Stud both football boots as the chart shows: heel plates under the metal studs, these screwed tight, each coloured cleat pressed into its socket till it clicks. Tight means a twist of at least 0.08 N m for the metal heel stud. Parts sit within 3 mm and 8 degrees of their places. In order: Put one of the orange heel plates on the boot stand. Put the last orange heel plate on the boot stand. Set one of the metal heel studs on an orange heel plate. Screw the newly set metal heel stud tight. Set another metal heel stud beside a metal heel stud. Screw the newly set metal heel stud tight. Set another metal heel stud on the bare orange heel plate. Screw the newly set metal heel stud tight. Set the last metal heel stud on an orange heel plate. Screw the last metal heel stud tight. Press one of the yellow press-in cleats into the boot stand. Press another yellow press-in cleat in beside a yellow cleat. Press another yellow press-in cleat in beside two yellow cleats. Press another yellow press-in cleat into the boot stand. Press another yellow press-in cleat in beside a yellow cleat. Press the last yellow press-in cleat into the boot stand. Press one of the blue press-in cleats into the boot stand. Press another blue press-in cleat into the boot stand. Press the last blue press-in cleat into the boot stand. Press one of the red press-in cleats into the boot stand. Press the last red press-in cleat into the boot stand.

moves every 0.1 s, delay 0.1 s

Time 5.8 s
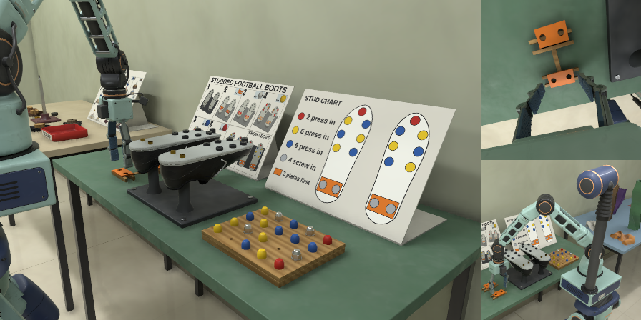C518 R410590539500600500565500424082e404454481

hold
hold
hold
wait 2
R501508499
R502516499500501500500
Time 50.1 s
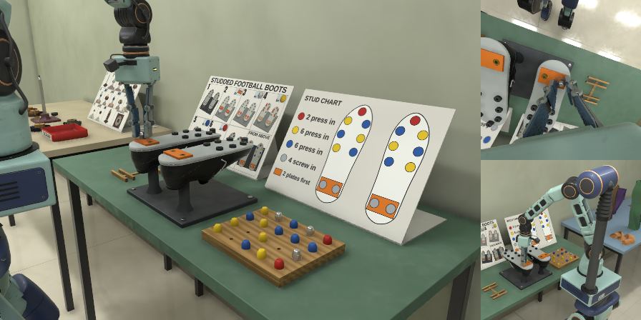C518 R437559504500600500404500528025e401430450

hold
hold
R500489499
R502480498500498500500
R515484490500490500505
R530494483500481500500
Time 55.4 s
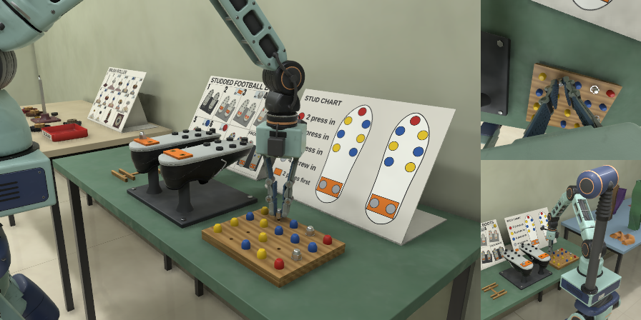C518 R521590455500600500595500468014e465456432

R490467506500475500500
R484464510500472501500
R479463512500469501500
R476465513500467501500
R474467514500465500500
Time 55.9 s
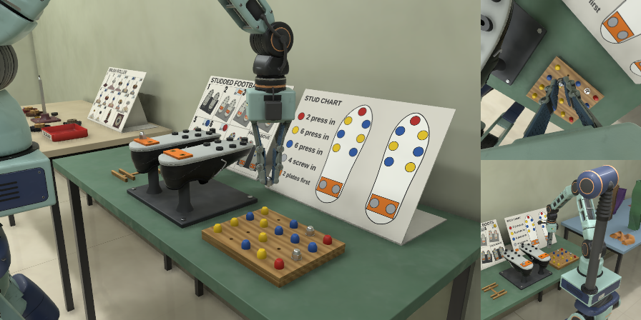C518 R513569459500600500598500521014e453442425

R473468515500463500500
R471472517500462501500
R469477519499461501500
R465482520500459501500
R463486520500460501500
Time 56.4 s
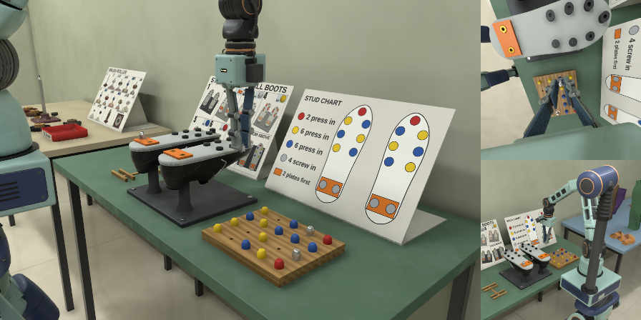C518 R499555467500600500565500576014e443434422

R462492520500460501500
R461496522500459501500
R462499522500459500500
R461501521501460500500
R460502521501462501500
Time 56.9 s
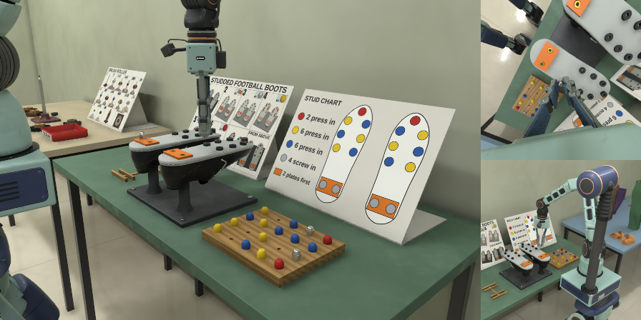C518 R478551479500600499492501600014e434430422

R460503520500463501500
R461504520500465501500
R460503521500466501500
R463502520500469501500
R467501518501471501500
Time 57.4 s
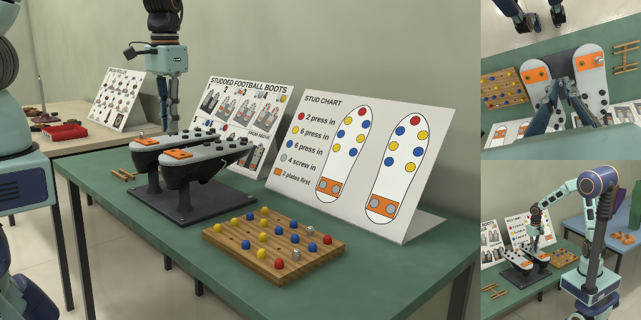C518 R455552490500600500429500571014e432429424

R474501514501473500500
R483501509500477500500
R492500505500487501500e508504500
R498500502
hold
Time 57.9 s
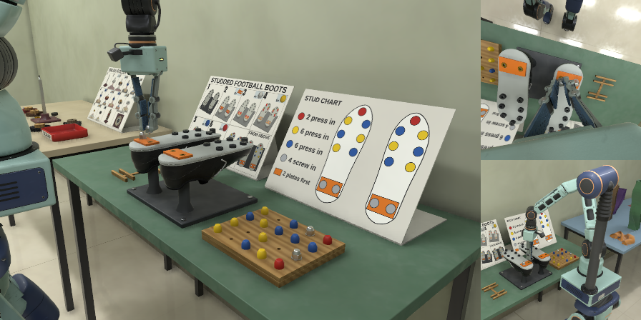C518 R443553496500600500406500533014e434430426

R500500500500500500500
R500501500
R501507501
R501512503
R501512503
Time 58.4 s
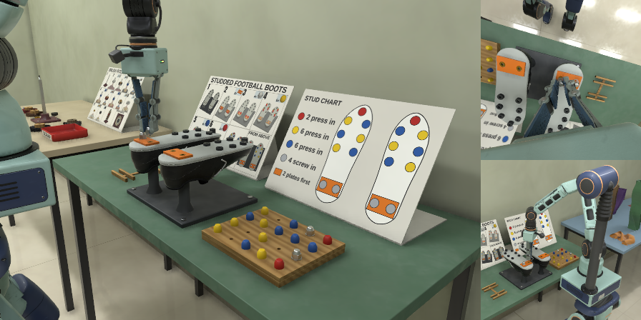C518 R443556497499600500406500533014e436432428

R500509501
R500506499
R501503499501504500500
R501503499500523500500
R501503499499544500500
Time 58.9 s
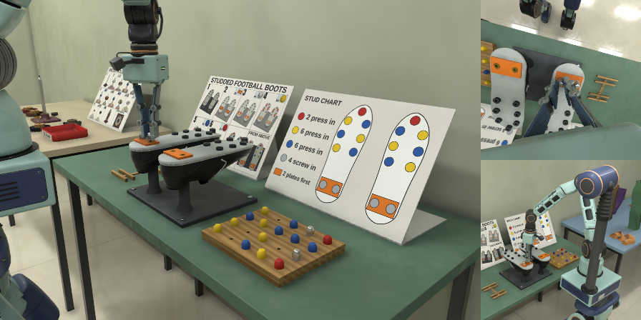C518 R443558497499600501408499540014e437433429

R500503499499553500500
R500503499500555500500
R500503499500555500500
R500503499499555500500
R500503499499557500500
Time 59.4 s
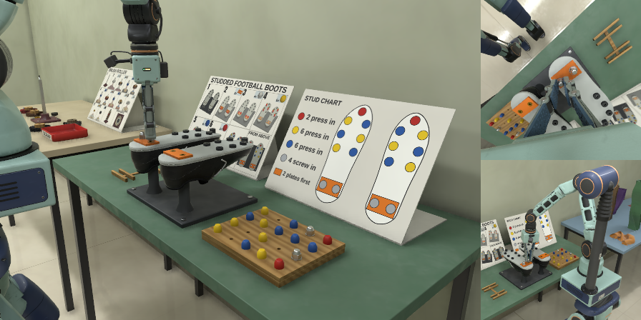C518 R443558497500600501483499599014e429430432

R500504499499556500500
R499504499499556500500
R499504499500556500500
R500504499500555501500
R500504499499555501500
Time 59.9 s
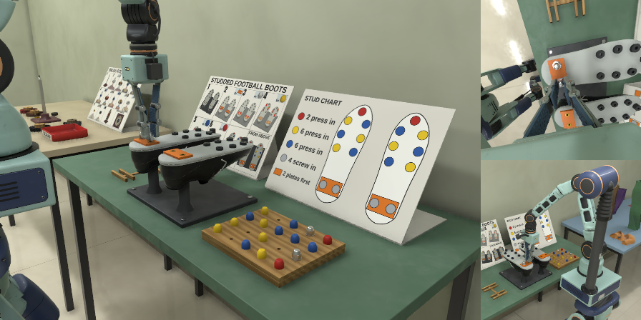C518 R443558497500600501577499564014e422428436

R500504499499556501500
R500503499499556500500
R500503499500557500500
R500502500499556500500
R500501500499555501500
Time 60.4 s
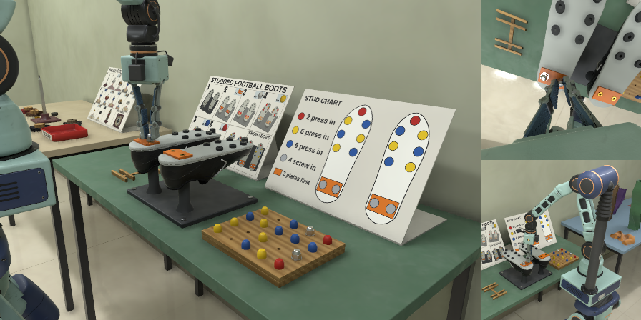C518 R443558497500600501593500464014e418428438

R500502501500555500500
R500502501500555500500
R500501501500555500500
R500501501500556500500
R500501501500556500500
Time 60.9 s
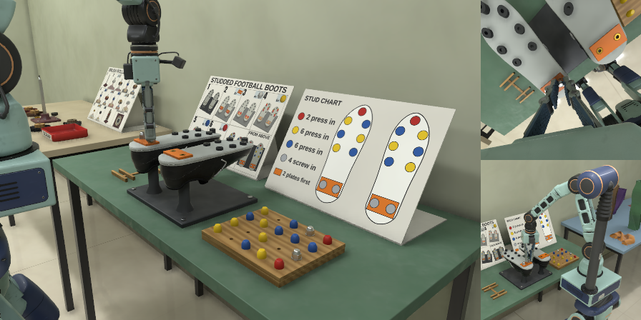C518 R443558496500600500505500400014e413428441

R500501501500554500500
R500501501500555500500
R500501502501555500500
R500501502500554500500
R500501502500555500500
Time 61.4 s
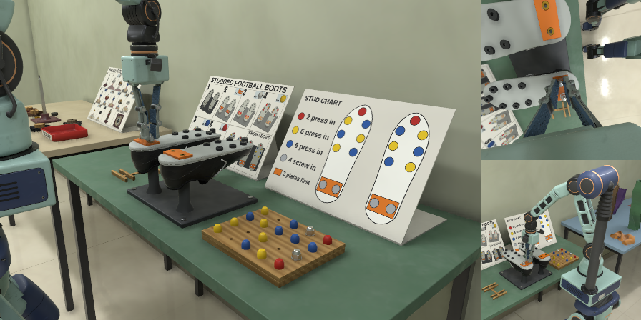C518 R443558496500600500416500446014e409428443

R500501502500555500500
R500501502501555500500
R500501502500551500500
R500501502500533500500
hold
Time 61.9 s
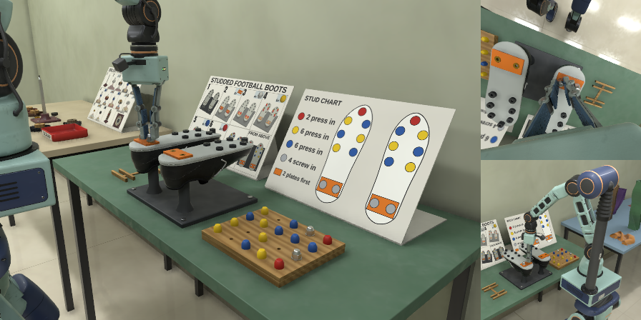C518 R443558496499600500404500529014e406428445

hold
hold
R500500500500500500500
hold
hold
hold
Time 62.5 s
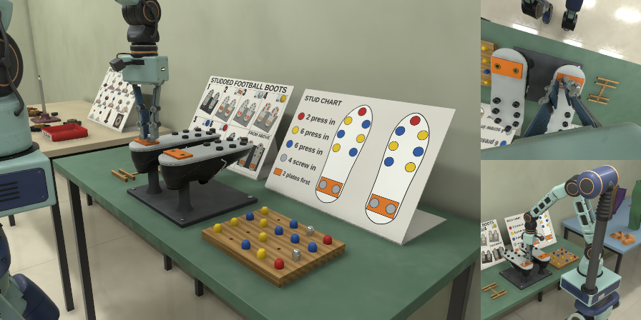C518 R443558496500600500406500534014e406428445

R500500501500500500515
R500500501500500500510
hold
hold
R500500500500491500500
R501501500501469500500
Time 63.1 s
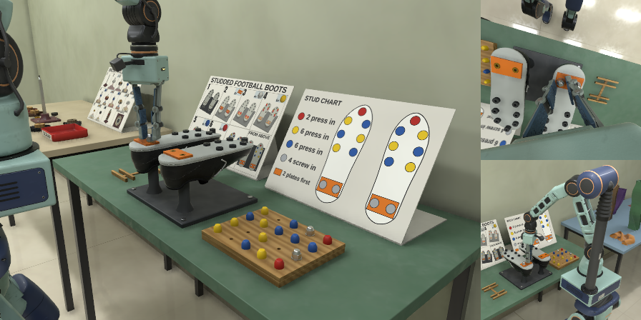C518 R443558496500600500406500534024e406428445

R501501501501452500500
R500500500500447500500
R500500500500445500500
R500500500500445500500
R500500500500445500500
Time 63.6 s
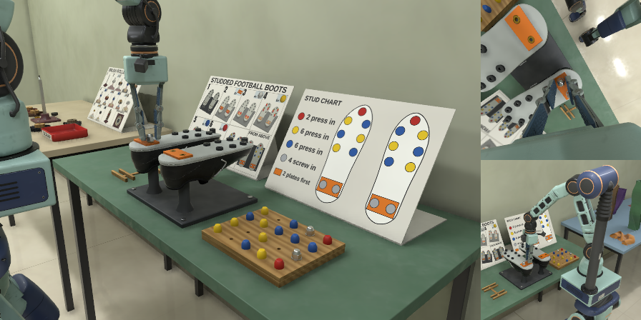C518 R443559497500600500412500453024e409428444

R500500500501445500500
R500500500501445500500
R500500500500445500500
R500501501500445500500
R500501500500445500500
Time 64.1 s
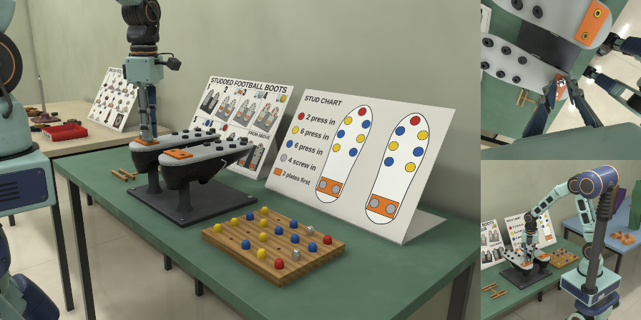C518 R443559497500600500507500400024e414428441

R500500499500445500500
R500500500500445500500
R500500500500445500500
R500500500500444500500
R500500500500445500500
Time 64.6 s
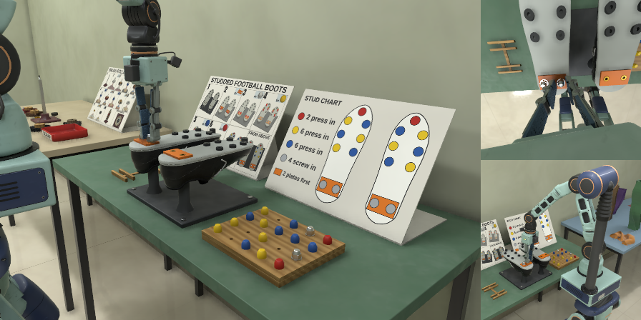C518 R443559497500600500590500457024e418428439

R500500500500446500500
R500500500500445500500
R500500500500445500500
R500500500500445500500
R500500500500445500500
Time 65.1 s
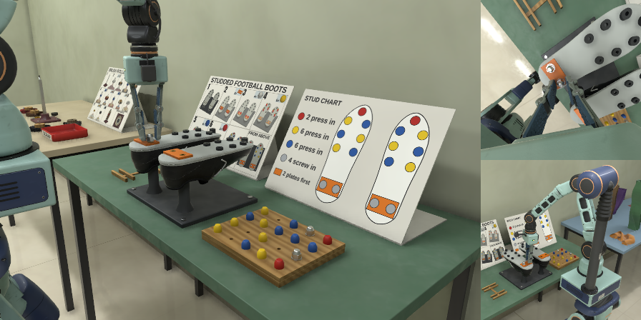C518 R443559497500600500588500547024e421428437

R500500499500445500500
R500500500500446500500
R500500500500446500500
R500500500501446500500
R500500499501446500500
